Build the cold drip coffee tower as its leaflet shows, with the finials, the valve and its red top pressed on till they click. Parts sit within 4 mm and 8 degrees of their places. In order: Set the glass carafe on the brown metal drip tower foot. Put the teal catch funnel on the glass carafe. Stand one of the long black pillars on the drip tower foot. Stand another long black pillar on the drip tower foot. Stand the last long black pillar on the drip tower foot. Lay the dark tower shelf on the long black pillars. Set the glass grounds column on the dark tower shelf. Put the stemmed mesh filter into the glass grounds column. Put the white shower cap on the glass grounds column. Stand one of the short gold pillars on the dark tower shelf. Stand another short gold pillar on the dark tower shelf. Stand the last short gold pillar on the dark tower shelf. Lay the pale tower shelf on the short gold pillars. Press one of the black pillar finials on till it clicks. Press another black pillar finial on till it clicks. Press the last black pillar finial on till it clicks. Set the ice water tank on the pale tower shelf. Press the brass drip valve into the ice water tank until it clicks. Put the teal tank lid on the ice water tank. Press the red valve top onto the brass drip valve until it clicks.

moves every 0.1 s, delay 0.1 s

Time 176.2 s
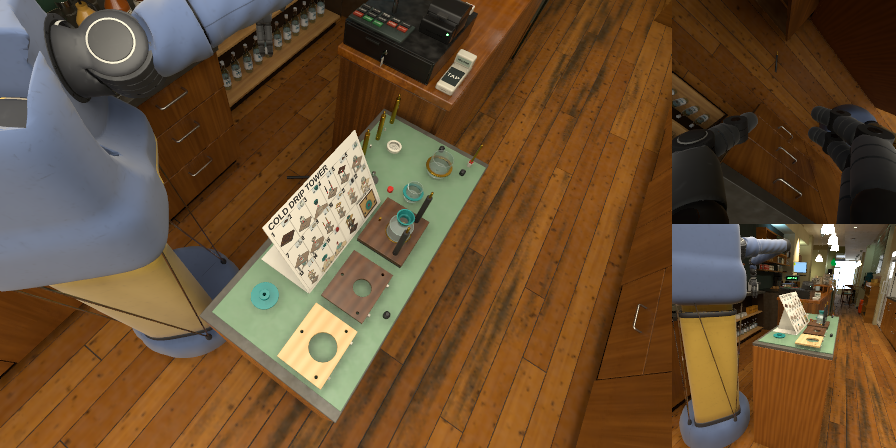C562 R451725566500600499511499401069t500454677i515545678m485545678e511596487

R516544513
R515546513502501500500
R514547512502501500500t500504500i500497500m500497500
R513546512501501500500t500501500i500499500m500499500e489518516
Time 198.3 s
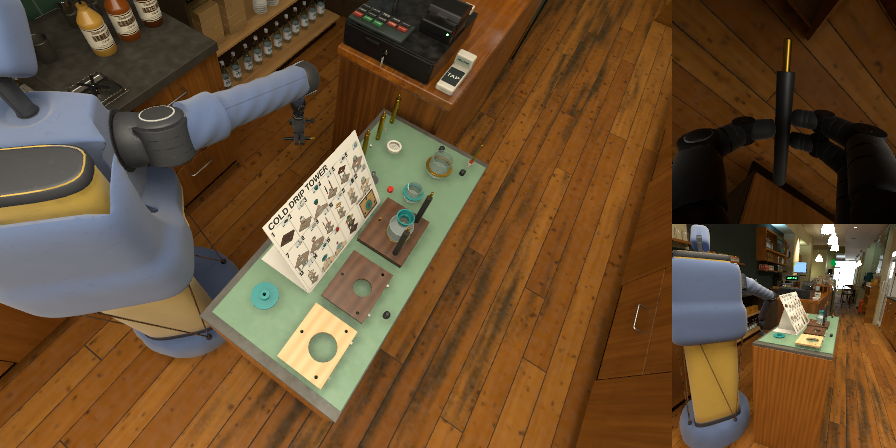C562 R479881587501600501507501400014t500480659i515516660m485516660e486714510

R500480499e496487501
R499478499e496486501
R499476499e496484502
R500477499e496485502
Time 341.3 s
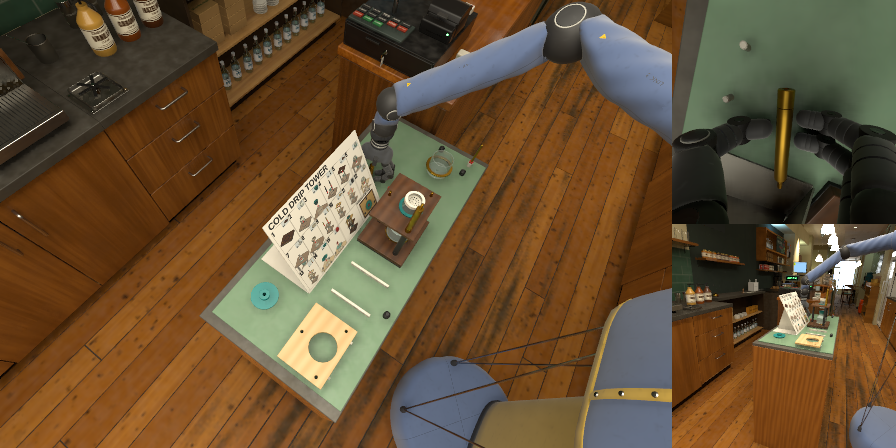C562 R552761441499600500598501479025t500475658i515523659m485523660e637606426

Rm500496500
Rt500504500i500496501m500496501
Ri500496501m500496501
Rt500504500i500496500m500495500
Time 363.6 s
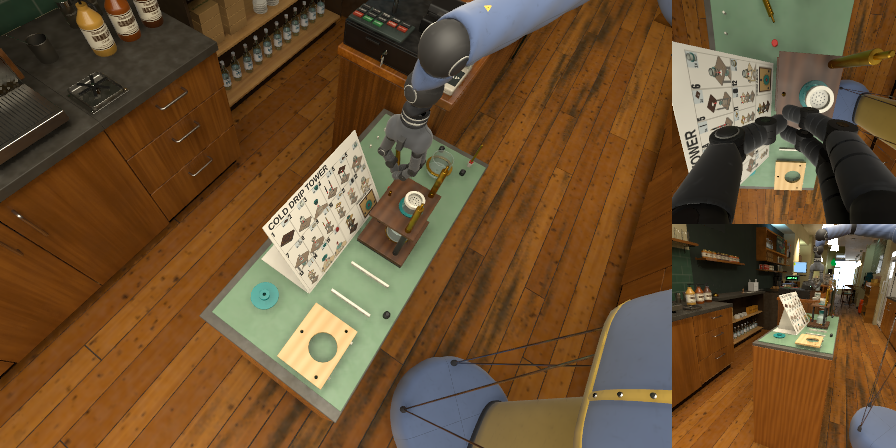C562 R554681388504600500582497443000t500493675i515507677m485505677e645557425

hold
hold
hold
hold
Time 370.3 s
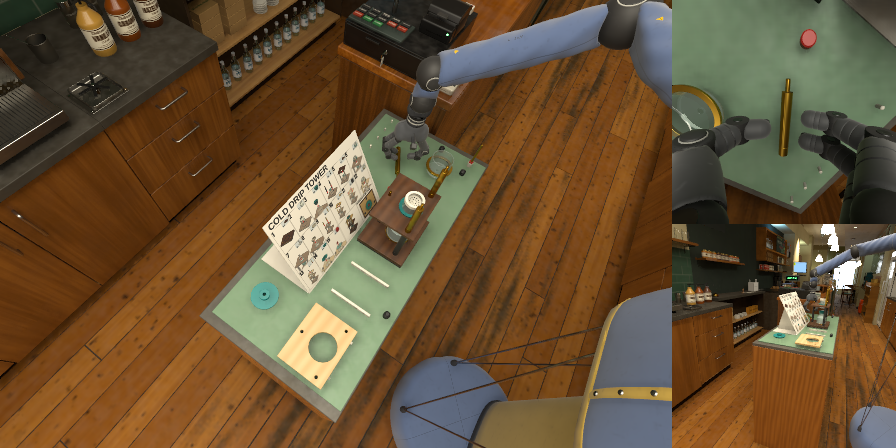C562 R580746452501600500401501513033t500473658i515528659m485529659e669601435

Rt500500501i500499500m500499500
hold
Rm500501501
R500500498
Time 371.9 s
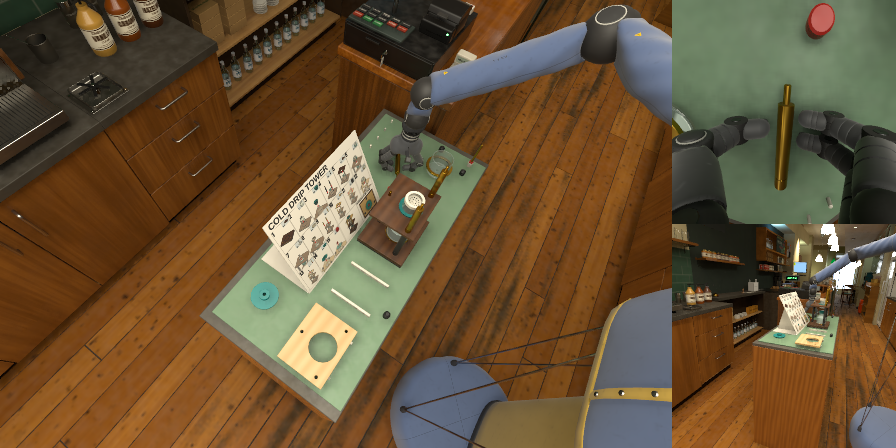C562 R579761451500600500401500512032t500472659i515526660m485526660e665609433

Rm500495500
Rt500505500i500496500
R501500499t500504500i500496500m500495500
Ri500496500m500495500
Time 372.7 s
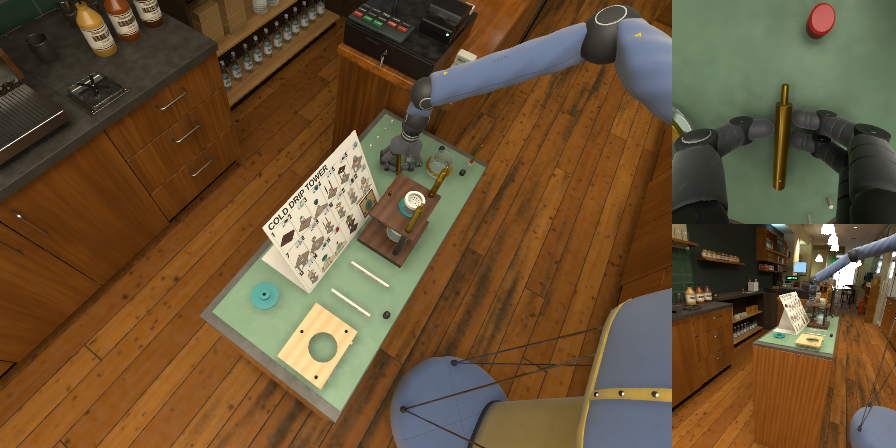C562 R579761451500600500401500512017t500478658i515518660m485518660e665610433

Rt500499500i500496500m500501500
Rt500501499i500500499m500499499
Rt500503498i500499499m500498499
Rt500506498i500498499m500496499
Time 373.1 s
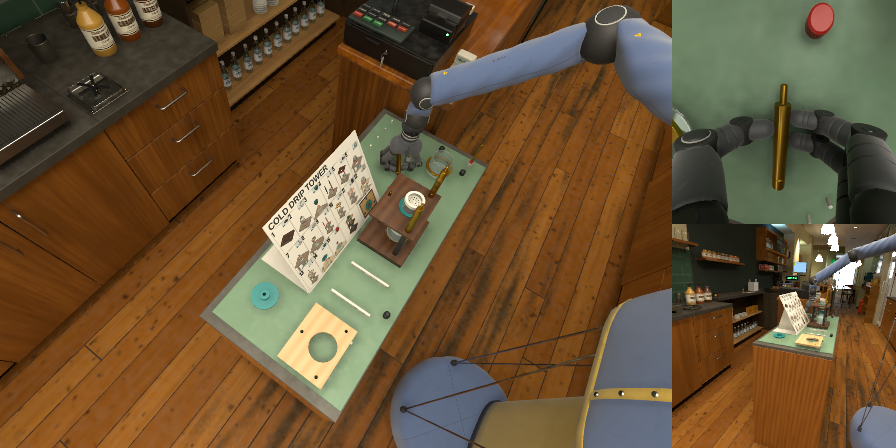C562 R579761451500600500401500512016t500478658i515516659m485517659e665610433

hold
R501496499i500497499m500496499
R501492499i500496499
R501489499t500505498m500495498
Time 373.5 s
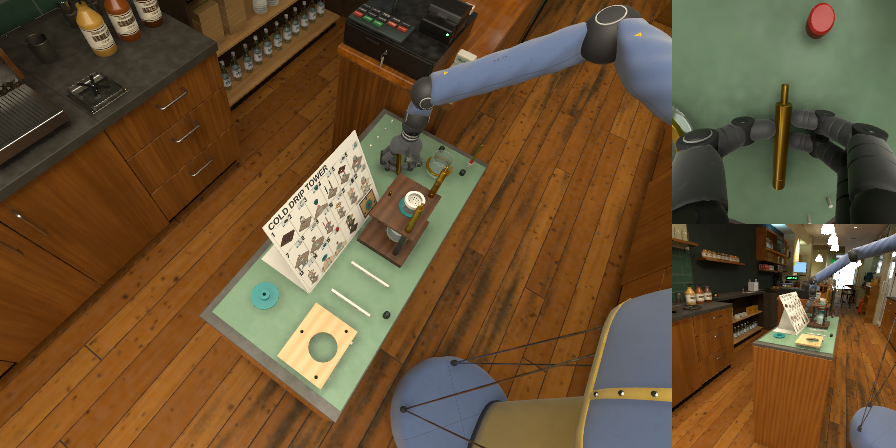C562 R579761451500600500401500512014t500479658i515516659m485516660e665609433

R500488498
R500485498
R500485499
R500490499
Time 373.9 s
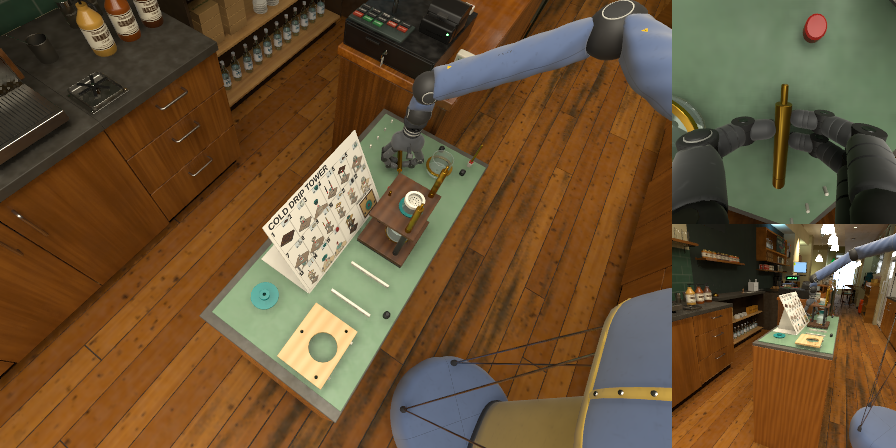C562 R579756452500600500401500513014t500479658i515516660m485516660e667607434

hold
hold
hold
R501497498
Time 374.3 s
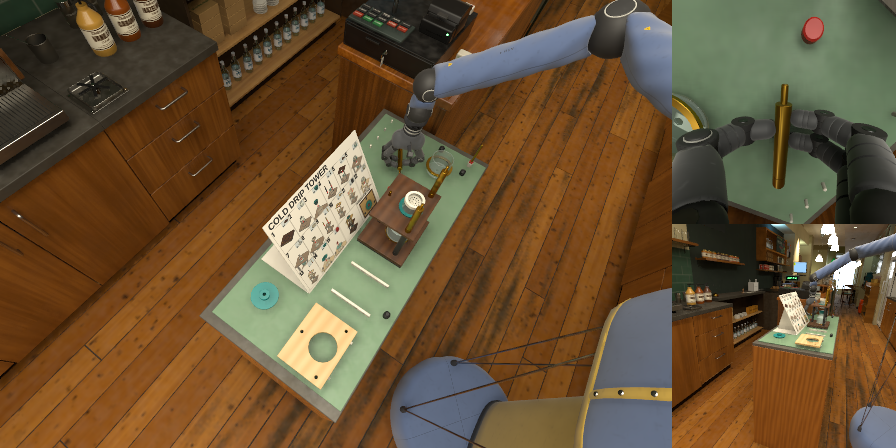C562 R579755452500600500401500512014t500479658i515516660m485516660e667606434

R501492498
R500483498
R500475498
R501470497498501500500e505488502
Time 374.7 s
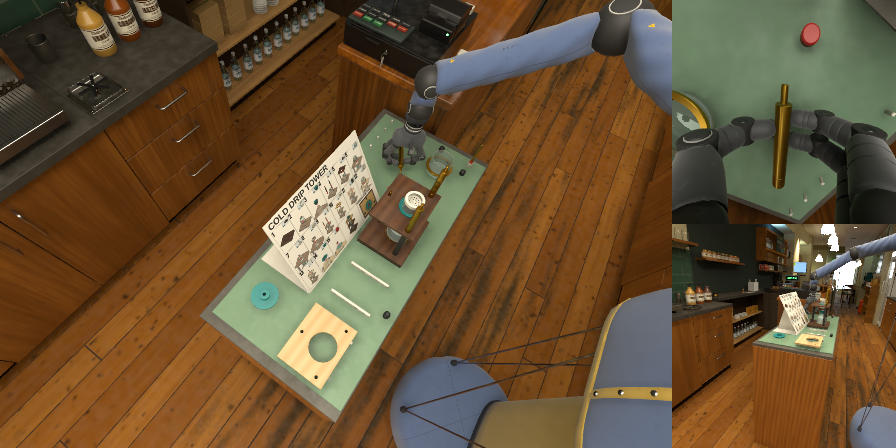C562 R579750451500600500401500512014t500479658i515516660m485516660e669605434

R501470495493503502500e510488502
R501470495489506504500
R502471494486508504500
R501472493484508505500
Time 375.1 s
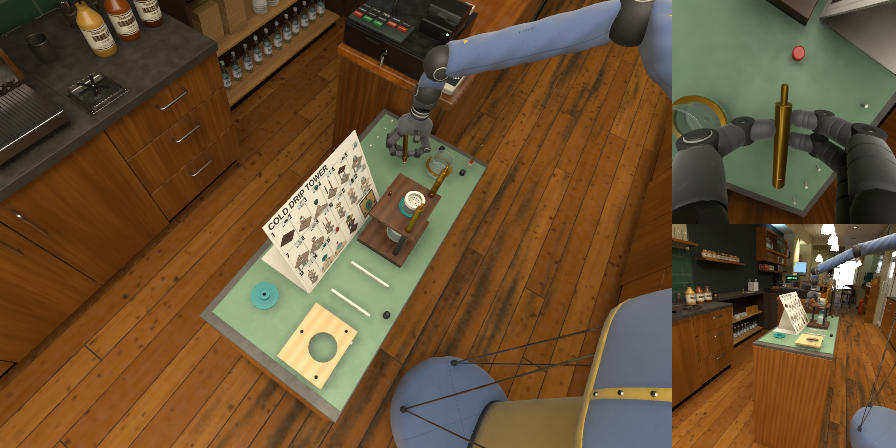C562 R580738449495599489402497519014t500479658i515516660m485516660e675599435

R501471493484508505500
R502472492484508505500
R501472491484508505500
R501472491484508505500
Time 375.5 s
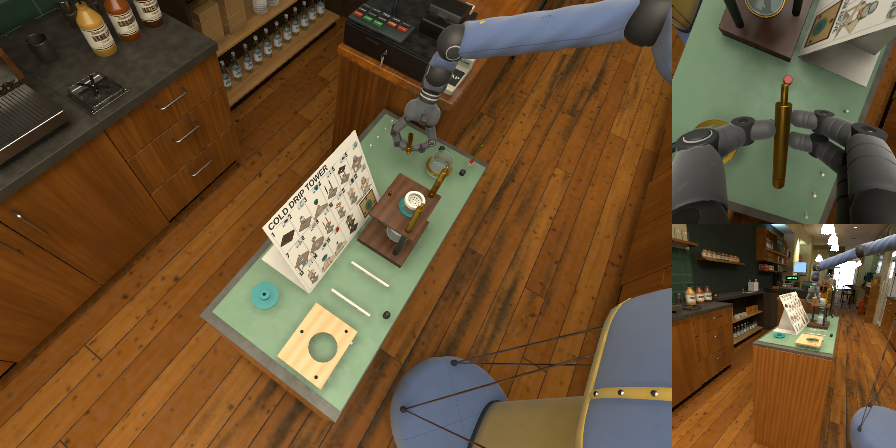C562 R580726446485593468405495532014t500479658i515516660m485516660e685599436

R501472491484508505500e514503500
R501474490484508505500e514504499
R500474490484509506500e516506500
R499475489483509506500e515509500
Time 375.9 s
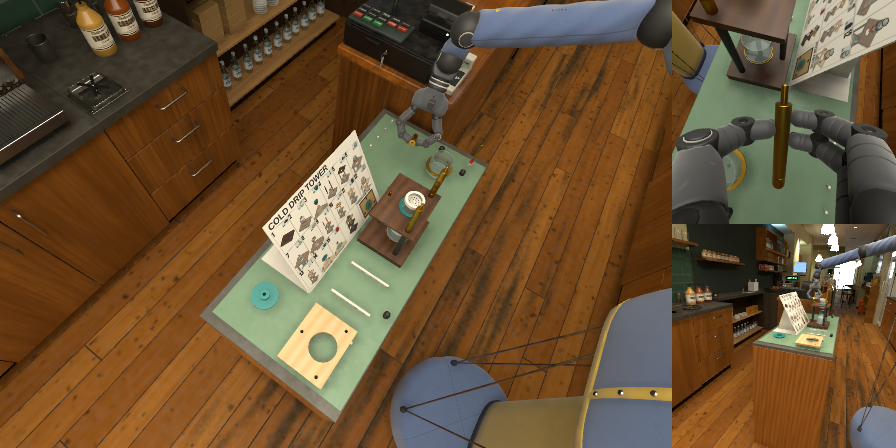C562 R579714442472582450410497544014t500479658i515516660m485516660e694599436

R498476487484507506500e513508499
R496477485484505506500
R494475484483503508500
R493476482483500509500
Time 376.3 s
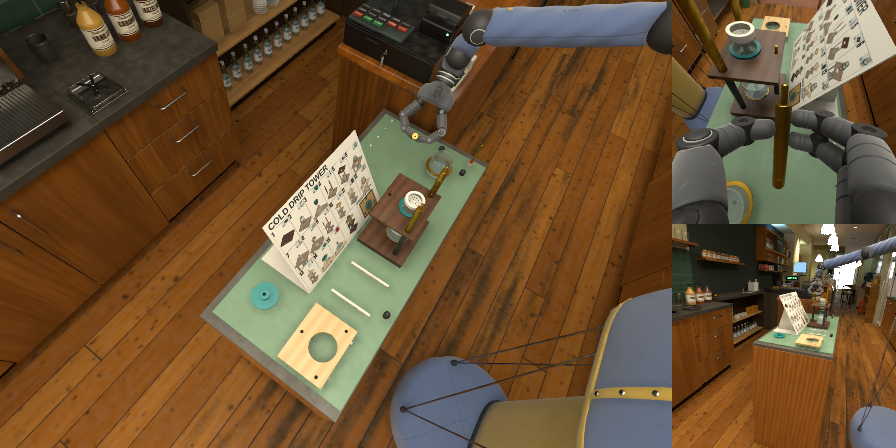C562 R577703436460566436415500553014t500479658i515516660m485516660e701602435

R492477481484499509500
R490479479484499509500
R489479477483498510500
R488480476483498510500
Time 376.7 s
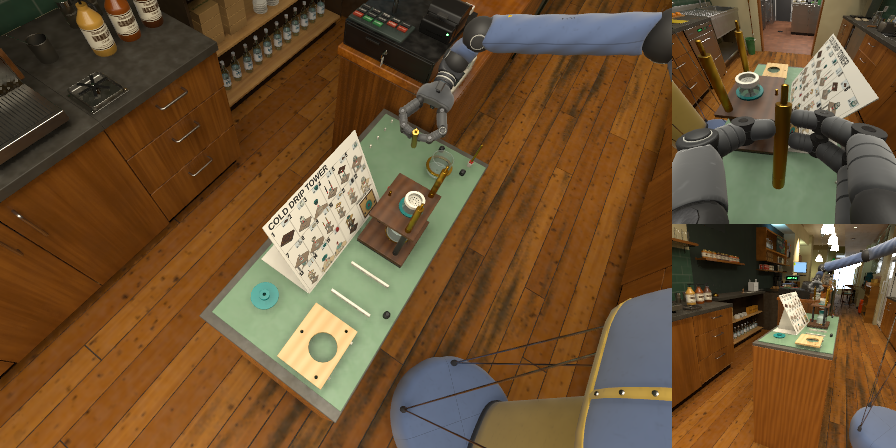C562 R573693428454543422414501552014t500479658i515516660m485516660e703607434

R487482476484499509500
R487483475484499509500
R488486474484499509500
R490490476486499508500
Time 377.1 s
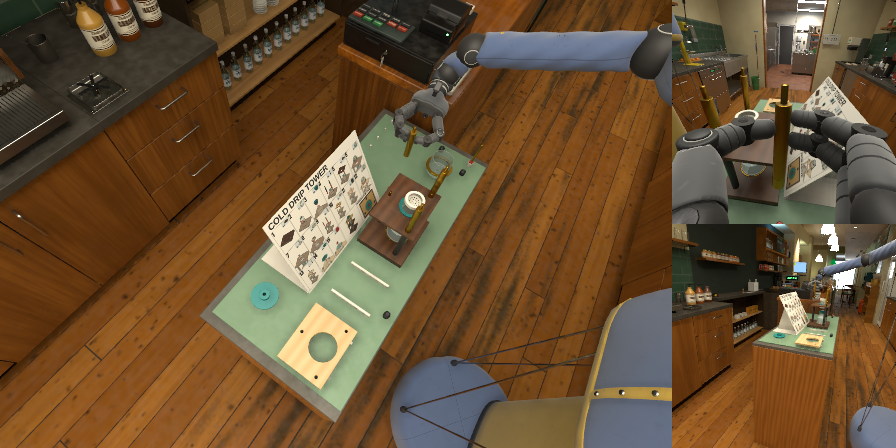C562 R567685418452517414413501549014t500479658i515516660m485516660e703617432

R491493475490499506500
R490494473495500503500
R489496471
R490499470e500512497
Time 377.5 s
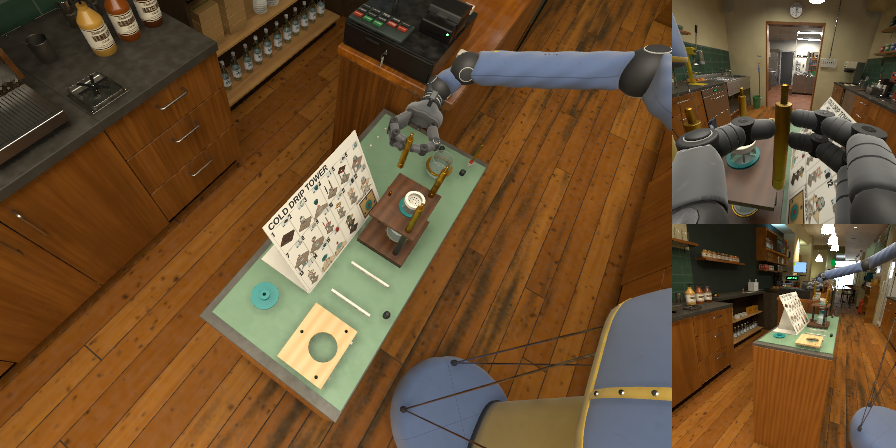C562 R562682407452504412412501548014t500479658i515516660m485516660e704628430

R490502469e499511497
R490503471e498512497
R491503473e497512497
R493501477e498509497
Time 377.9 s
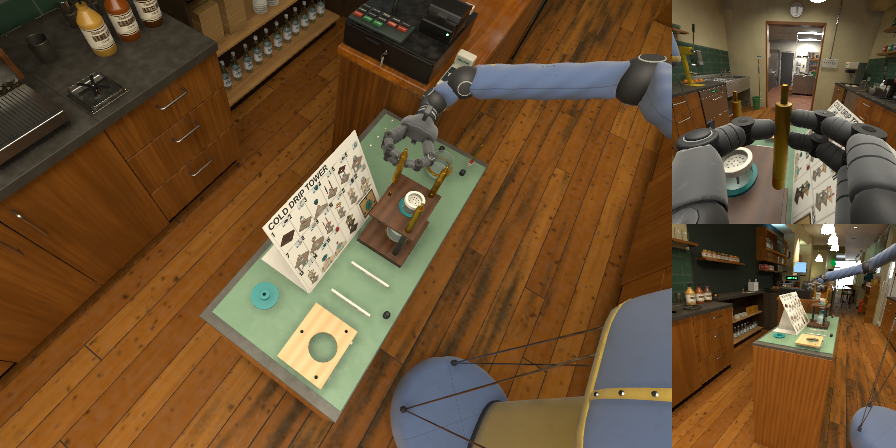C562 R557684394452504412412501548014t500479658i515516660m485516660e704634428

R496501484
R498499492
R500498497
hold
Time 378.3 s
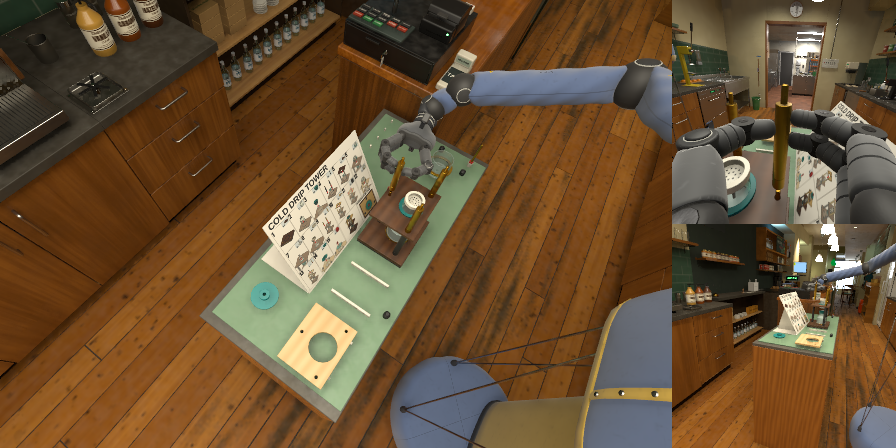C562 R555684389452504412412501548014t500479658i515516660m485516660e704636428

hold
R500503499
R500507499
R500507498
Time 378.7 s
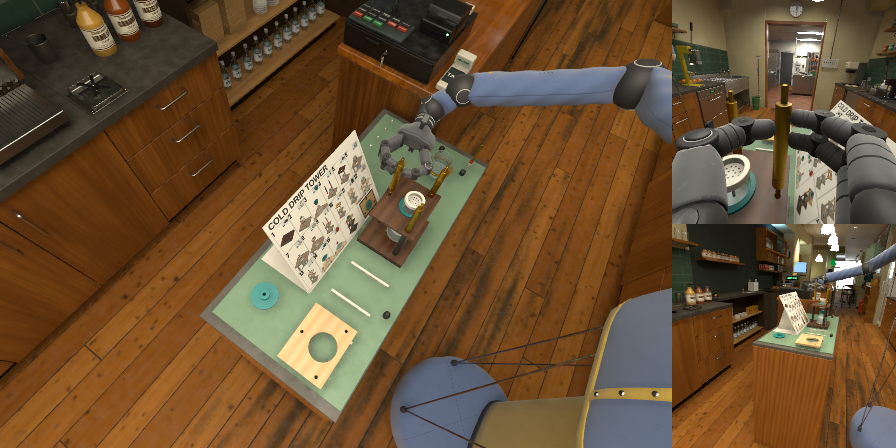C562 R555686390452504412412501548014t500479658i515516660m485516660e704636427

R501506498
R501505498
R501504498
hold
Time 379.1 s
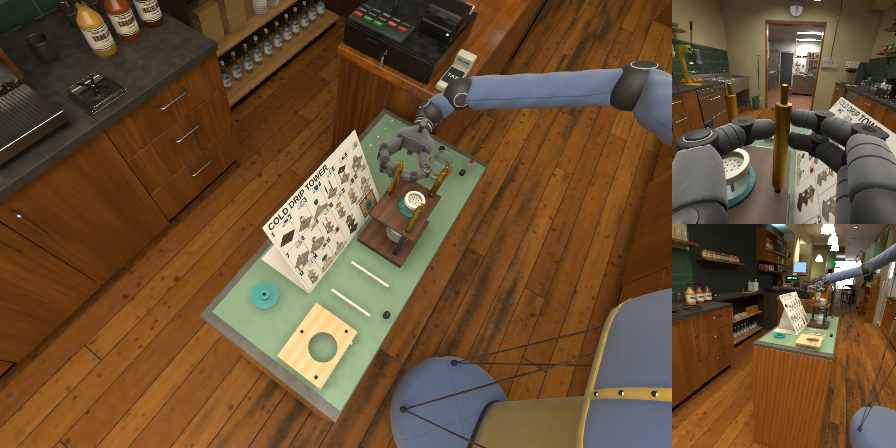C562 R555689389452504412412501548014t500479658i515516660m485516660e703638427

hold
R500499499
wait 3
R501501498
R501504498
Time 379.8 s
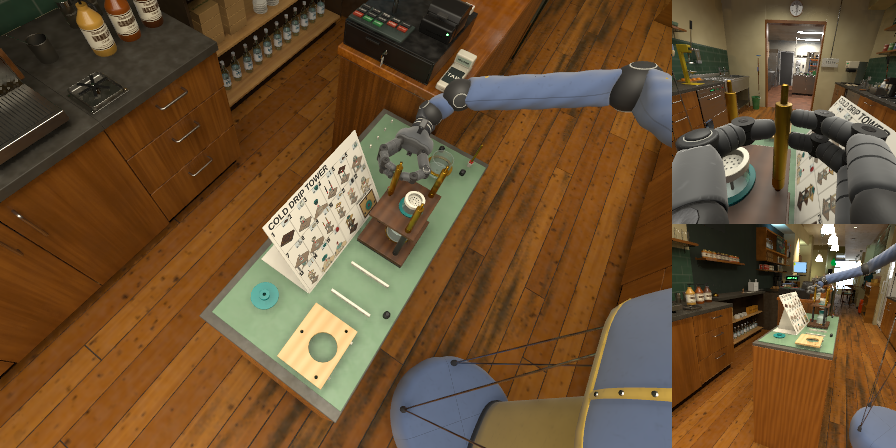C562 R555690390452504412412501548014t500479658i515516660m485516660e702638427

R500506498
R500506498
hold
Rt500505499i500495498m500495498
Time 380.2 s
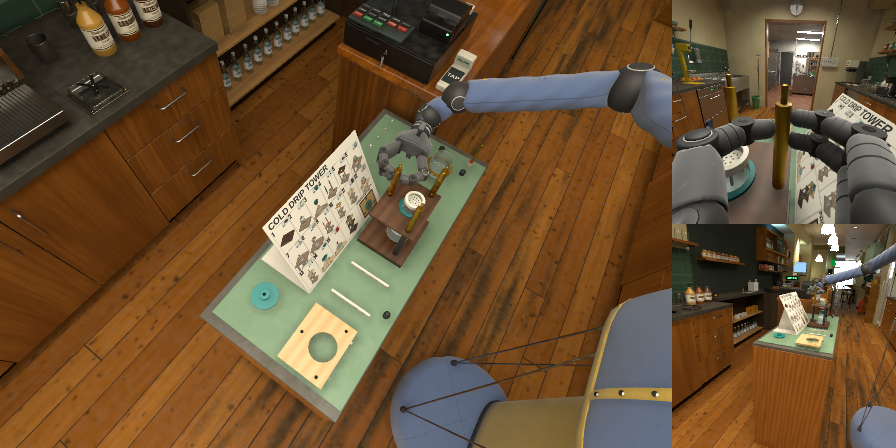C562 R555693390452504412412501548014t500479658i515516660m485516660e702639427

hold
hold
Rt500502499i500498499m500497499
Rt500500499i500500499m500500499
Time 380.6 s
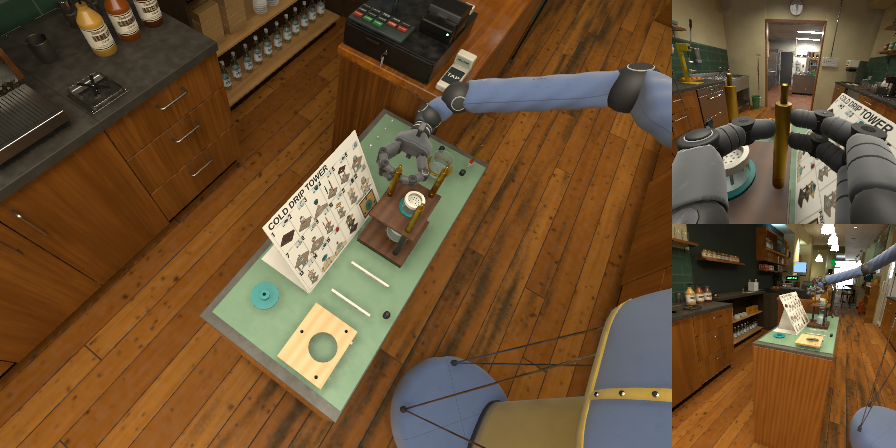C562 R555693390452504412412501548014t500479659i515516660m485516660e702639427

Rt500498500i500502500m500502500
Rt500497500i500503500m500503500
Rt500496500i500504500m500504500
Rt500493500i500509500m500509500
Rt500494500i500510500m500510500
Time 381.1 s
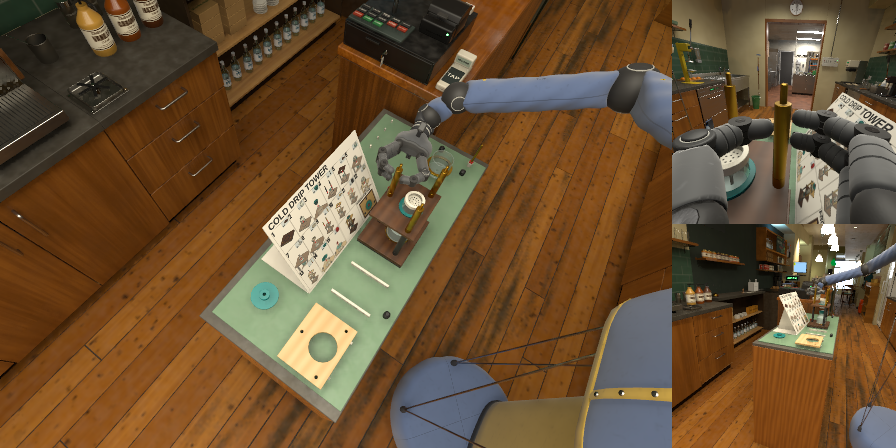C562 R555693390452504412412501548022t500475659i515519660m485519660e702639427

hold
hold
hold
hold
hold
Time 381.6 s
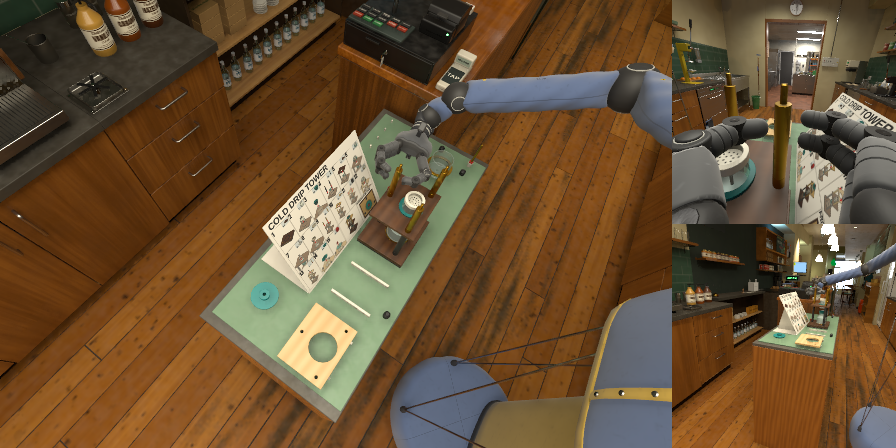C562 R555693389452504412412501548036t500470659i515529660m485528660e702639427

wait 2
R500488498
R500476498
R501465499
R501459498e508487504
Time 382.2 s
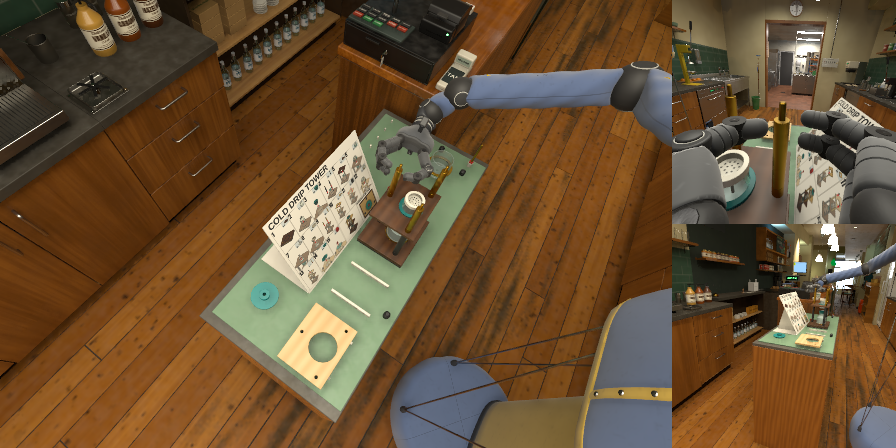C562 R555686389452504413413501548036t500470659i515529660m485528660e703638427

R499458494e506487504
R497459491501498500500t500497500i500503500m500503500e501488503
R496471489506494500500e485485506
R494483488511491499500t500498500i500502500m500502500e471481508
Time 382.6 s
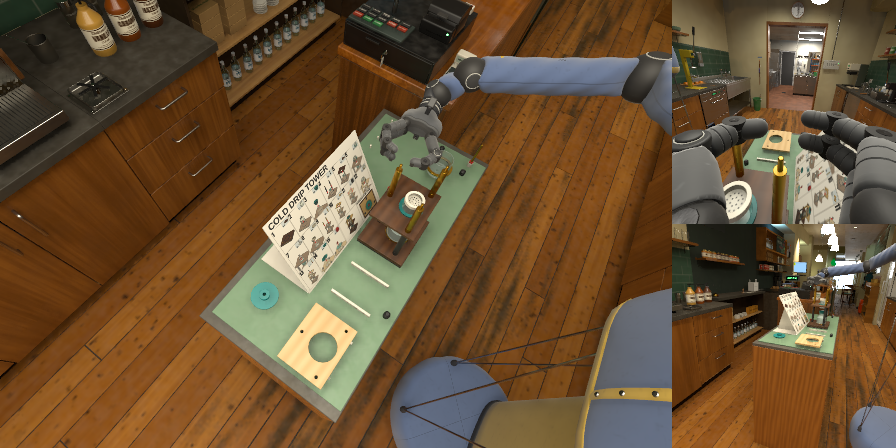C562 R554669387454506412411500546038t500469659i515530660m485530660e706632429

R492489485513489498500t500496501i500504501m500505501e461481508
R492491483514488498500t500498500i500502500m500502500e456482507
R493491481514487498500t500494505i500507505m500506505e455477505
R493491480515487498500t500497502i500504504m500504504
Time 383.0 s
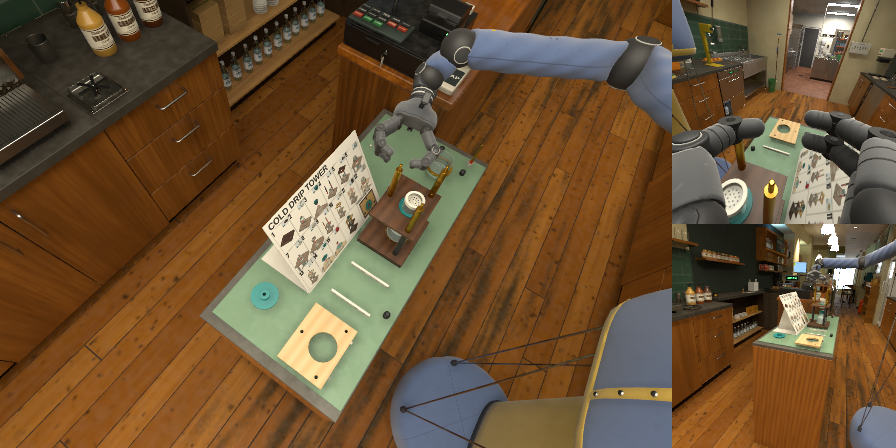C562 R551666382466522408406495534045t500466659i515533660m485533661e692625432

R493491480515487498500t500494508i500506508m500506508
R492491479516487497500t500497504i500503503m500503503
R492492479516487497500t500494509i500506509m500506509
R492493479515487498500t500498503i500501502m500501502
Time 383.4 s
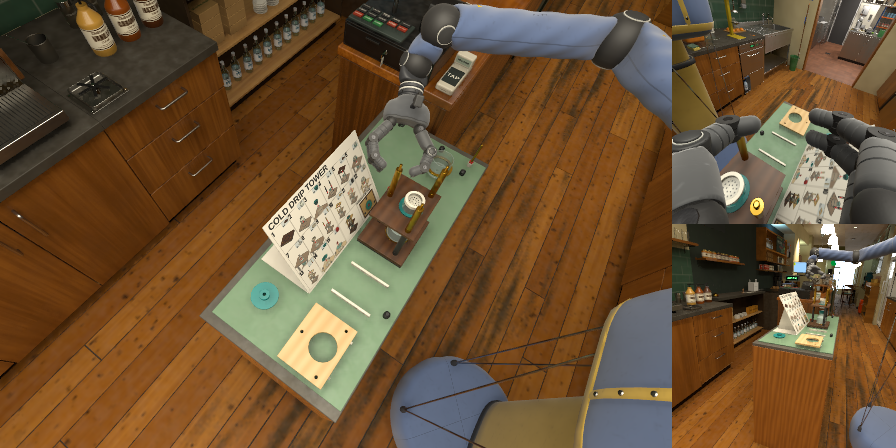C562 R548662373486544411401493512058t500459667i515540668m485540668e674613434

R492494480515488498500t500493509i500503508m500503508
R492494480515488497500t500498502i500500501m500500501e452463492
R491495479515487497500t500493505i500508506m500508506e452452489
R491496479514488498500t500500499i500502501m500501501e454446486
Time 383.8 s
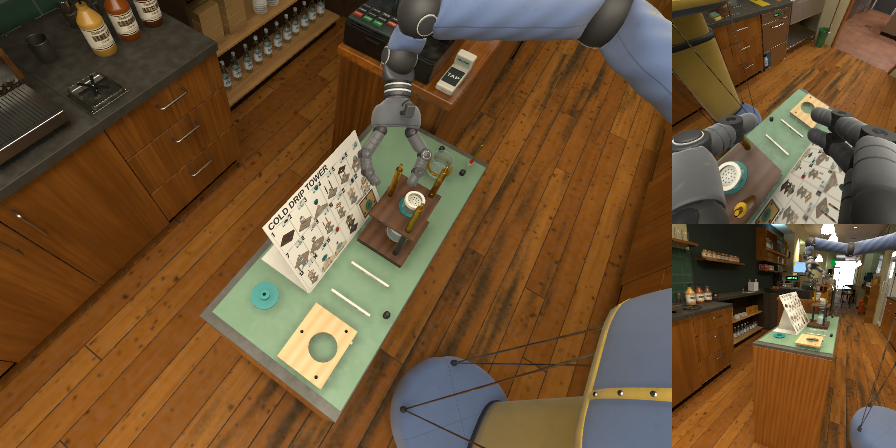C562 R544661365503562422400496493067t500454674i515543674m485543674e655599432

R492496478512487501500t500492503i500509504m500509504e458448483
R491496477510485505500t500499502i500501502m500501502e462452482
R492502477508484506500t500491502i500509502m500509502e465459481
R490500478507484506500t500498500i500502500m500502500e465456478
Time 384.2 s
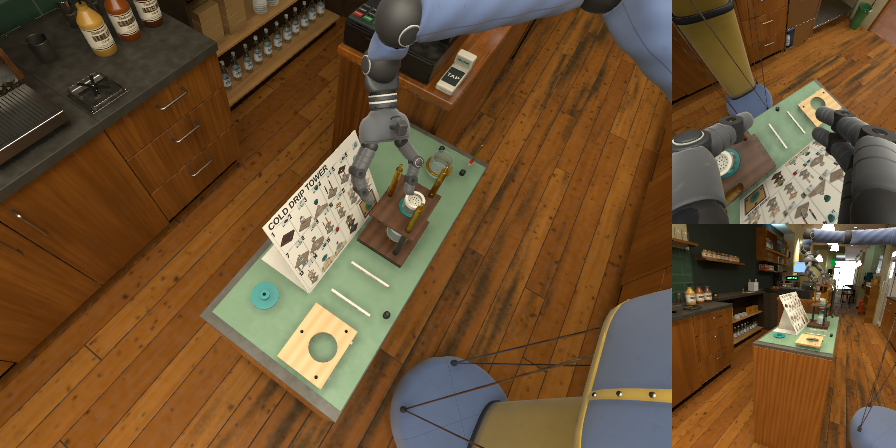C562 R540661357516574435404496471080t500448677i515550678m485550678e637577426

R490502477507484506500t500491500i500509500m500509500e465456475
R491502477507484506500t500497500i500503500m500503500e467463474
R491503477507484507500t500491500i500509500m500509500e470474476
R491504477506484507500t500498500i500503500m500503500e472482478
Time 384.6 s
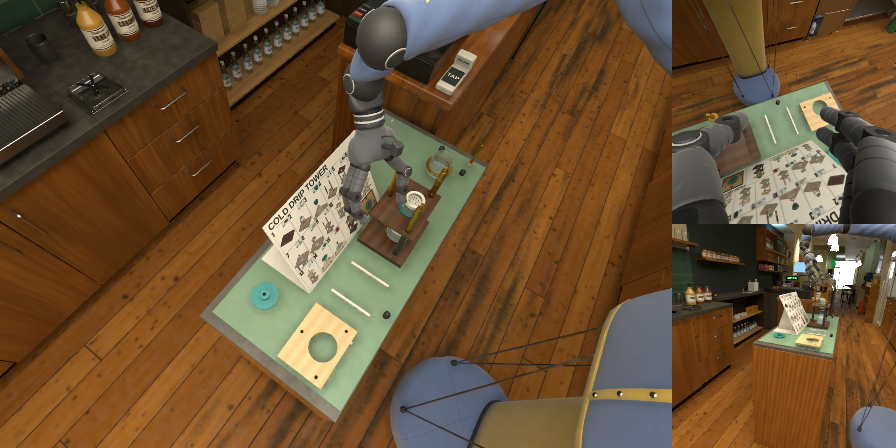C562 R536663348524582448415492448093t500441677i515557678m485557678e622559416

R491504477506485507500t500492500i500508500m500509500e472485477
R491504477507485506500t500498500i500502500m500502500
R491504477507484507500t500492500i500508500m500508500
R491504476506484507500t500499500i500501500m500501500
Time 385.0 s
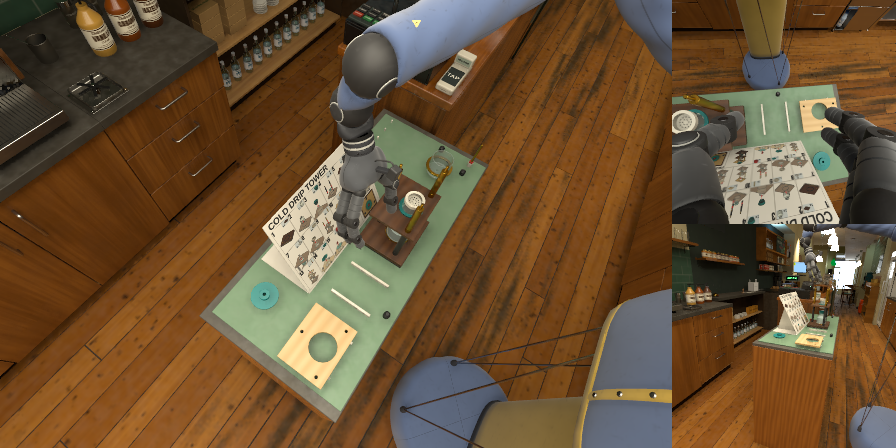C562 R531665339527589463431490428105t500435677i515563678m485563679e610551406

R492505477506485506500t500491500i500509500m500509500
R492505478507485506500t500499500i500501500m500501500
R492506478507484507500t500491500i500509500m500509500
R492507479506484507500t500499499i500501499m500501499e480488475
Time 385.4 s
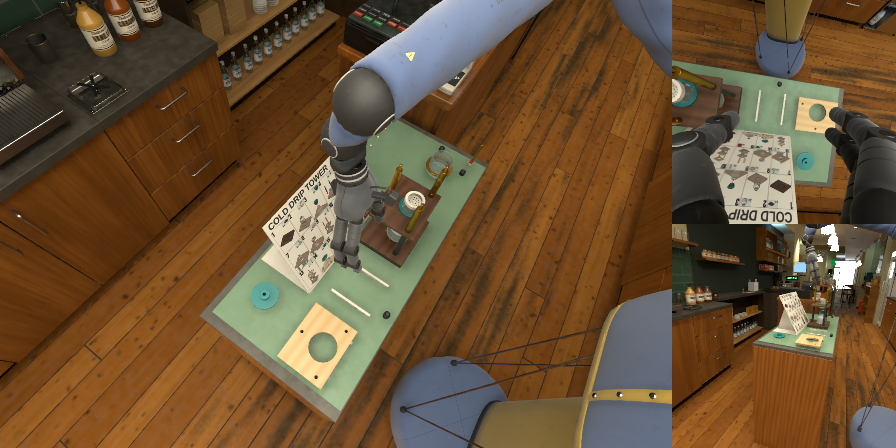C562 R527668330526594478452493413117t500430677i515569679m485569679e599545395

R492508479506484507500t500491499i500509499m500509499
R492508480506485507500t500499499i500501499m500501499
R493510480505484506500t500491500i500509500m500509500
R493511480504484506500t500499500i500501500m500501500
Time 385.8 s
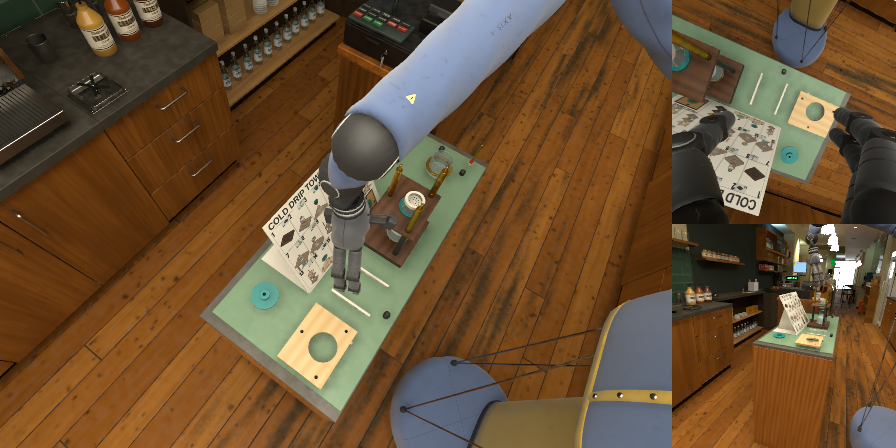C562 R523672322520598492475497403128t500424676i515575678m485575678e590541384

R491514480502483505500t500493500i500507500m500507500
R491516479500482504500t500499500i500501500m500501500
R491518480499483503500t500495500i500505500m500505500e484506481
R491519481499483503500t500499500i500501500m500501500
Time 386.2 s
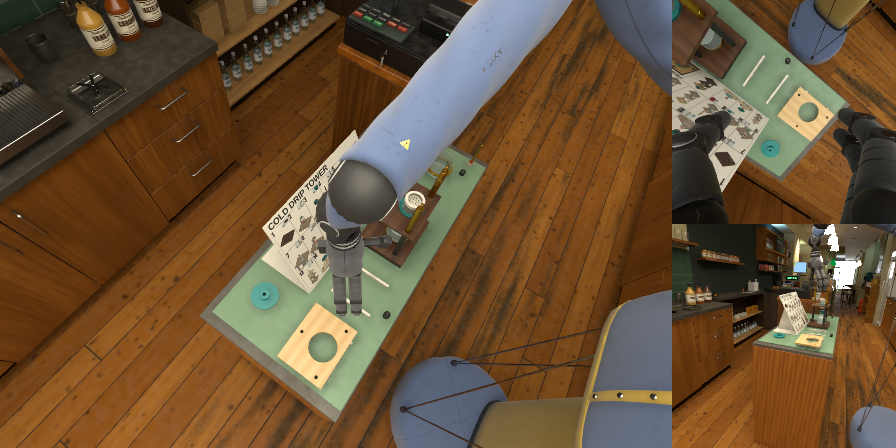C562 R519680314515599499502499400140t500418676i515581678m485581678e582541375

R491521481499482504500t500496500i500504500m500504500
R492522483499482504500t500499500i500501500m500501500
R493522484499482503500t500497500i500503500m500503500
R493522483499482503500t500499500i500501500m500501500
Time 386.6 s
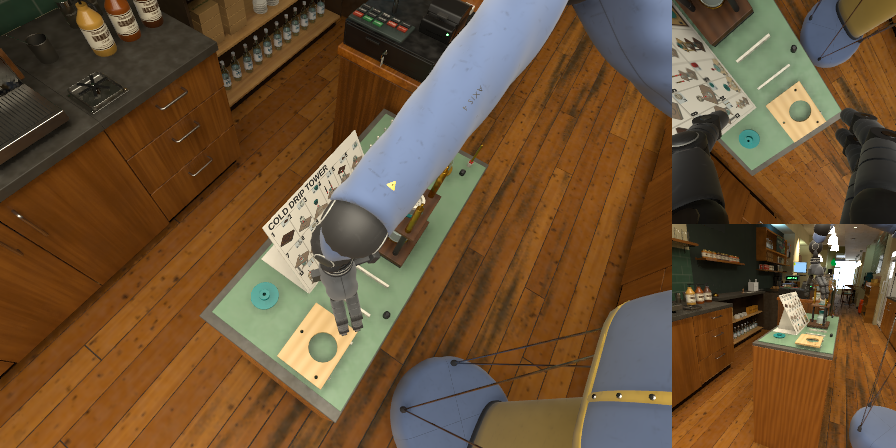C562 R514690307511599501530498404147t500415676i515584678m485584678e576544367

R492523483499483503500t500497500i500503500m500503500e487511485
R492523483499483503500t500499500i500501500m500501500
R492523484499482504500t500497500i500503500m500503500
R494524485498482504500t500499500i500501500m500501500
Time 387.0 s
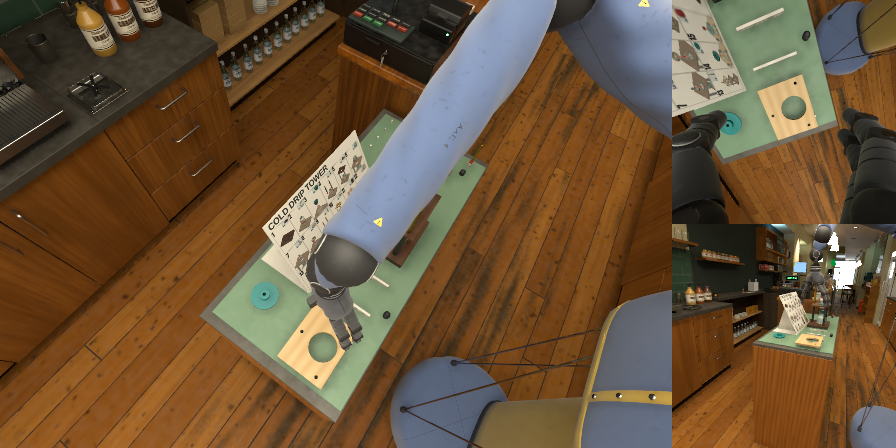C562 R510700300507600502554498416152t500412676i515587678m485587678e569549360

R494524487498482503500t500497500i500503500m500503500
R494524488499483503500t500499500i500501500m500501500
R495527488499484503500t500498500i500502500m500502500e490526495
R495530489499487503500e492534502
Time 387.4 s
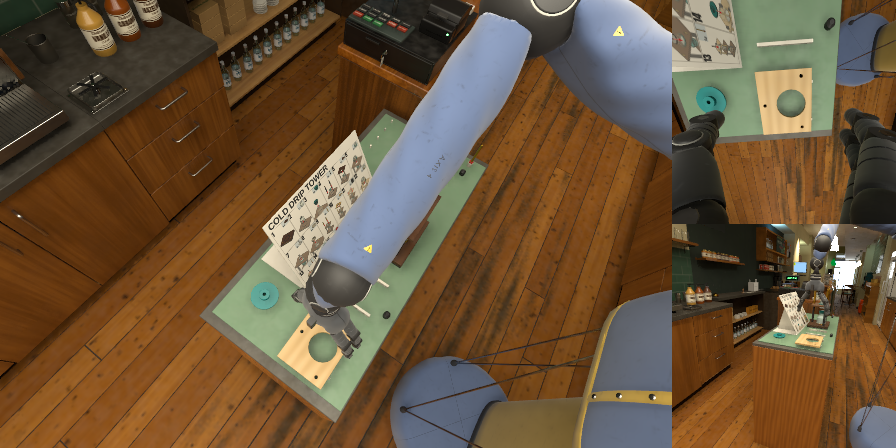C562 R507712295502600501575499434152t500409676i515589677m485590678e565555355

R496538490499492502500
R497546491i500500501
R498547494e493552502
R499544497e496553504
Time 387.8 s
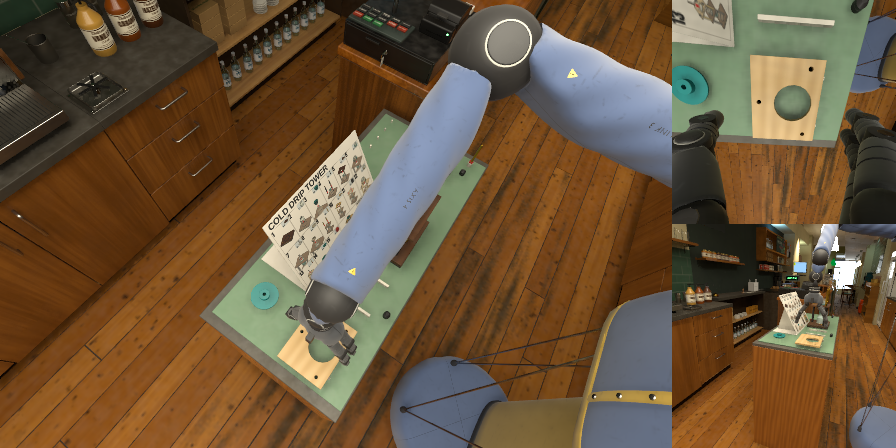C562 R505731291501600500582499443152t500408676i515591678m485591678e560571353

R500536499
R501525500
R502511499
hold
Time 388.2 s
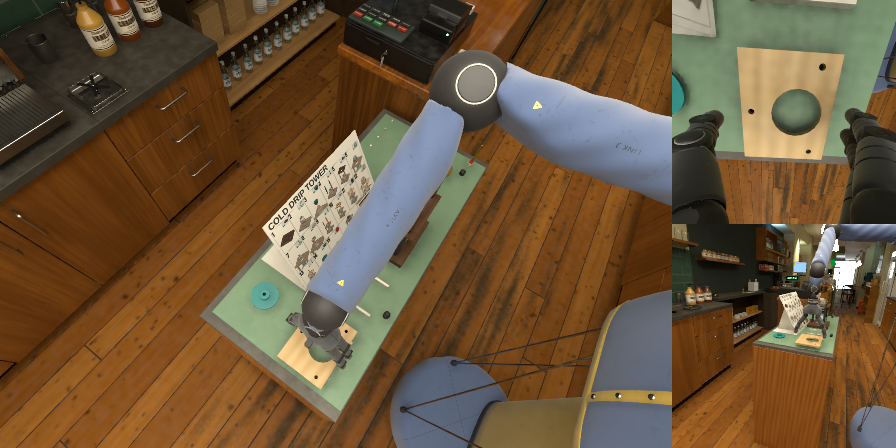C562 R505745291501600500582500442152t500408676i515590678m485591678e559588354

hold
R500499499
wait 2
R500499499
R500499500
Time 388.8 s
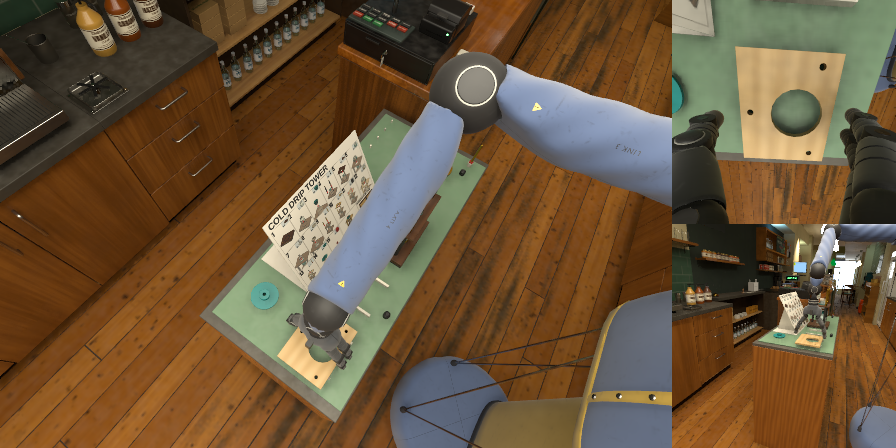C562 R505745291500600500582500442152t500408676i515590678m485591678e559588354

hold
hold
R502505497e501514503
R502511496e503528507
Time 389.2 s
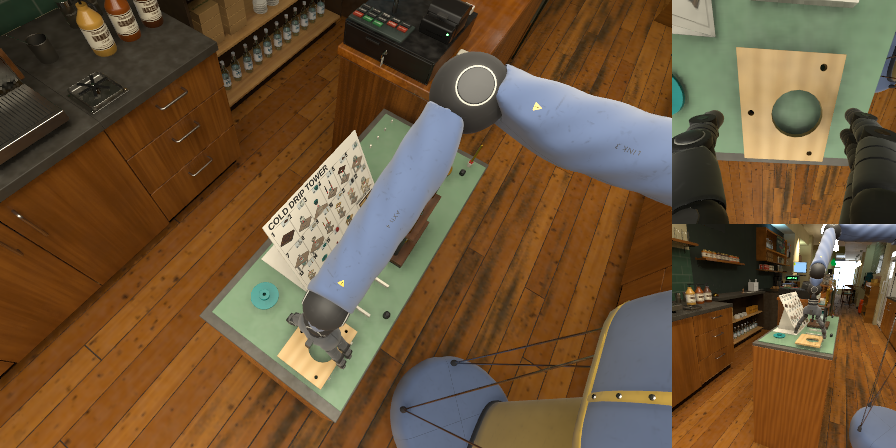C562 R505745292500600500582500442152t500408676i515590678m485591678e559588354

R502516497
R502516498500499501500
R502514498
R501510498
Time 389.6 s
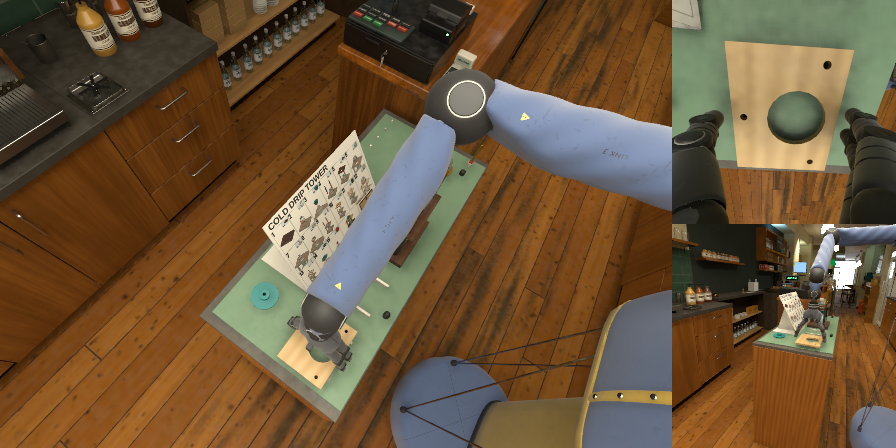C562 R505752291500600500582500443152t500408676i515590678m485591678e560598356

R500504499
hold
Rt500505501i500496500m500495501
Rt500506501i500495500m500494501
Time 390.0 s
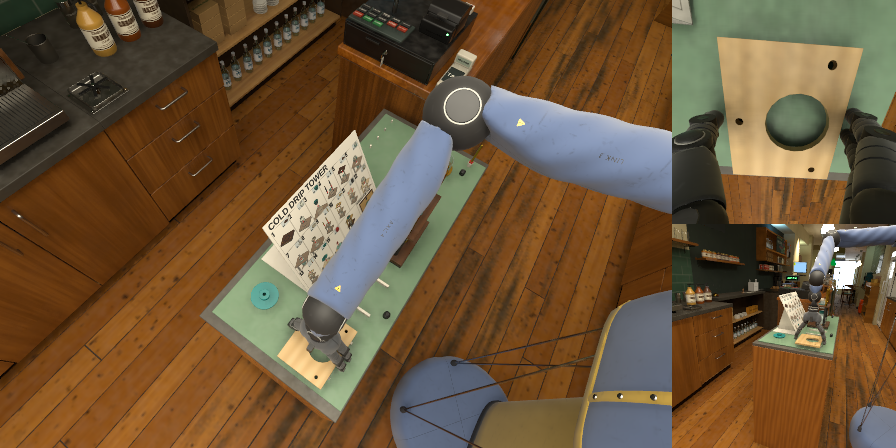C562 R505755291499600500582500443152t500408676i515590678m485591678e560600355

Rt500505500
Rt500504500i500496500m500496500
Ri500496499m500496499
Rt500503500i500496500m500499500
Rt500503502i500499501m500499501
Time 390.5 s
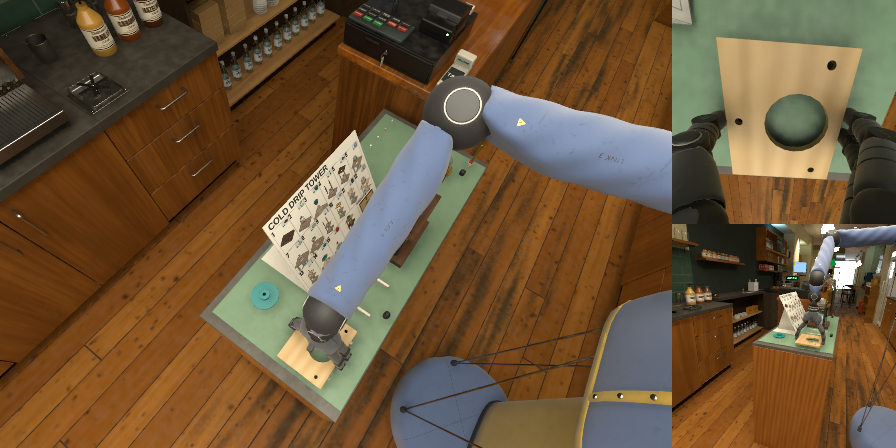C562 R505755291499600500582500443147t500415677i515584678m485584679e560600355

Rt500512504i500493503m500492503
Rt500520505i500485504m500484504
Rt500522504i500482504m500483504
R501500498t500522504m500483504
